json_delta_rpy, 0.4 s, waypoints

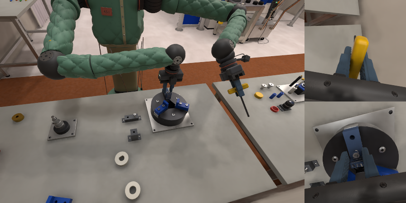R 617 286 126, 0 0 -100, -12 99 0, 26. L 757 568 231, 73 34 -60, 69 -28 67, 17. Camera 1131 113 648, -64 12 -76, 11 99 6

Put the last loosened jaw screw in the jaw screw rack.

{"right": {"position": {"x": -0.3, "y": 0.4, "z": -11.8}, "rotation": {"roll": 0.2, "pitch": 0.5, "yaw": -0.6}}, "left": {"position": {"x": -0.2, "y": 0.3, "z": -0.1}, "rotation": {"roll": -0.3, "pitch": 0.4, "yaw": -0.1}, "grip": 0.00}}
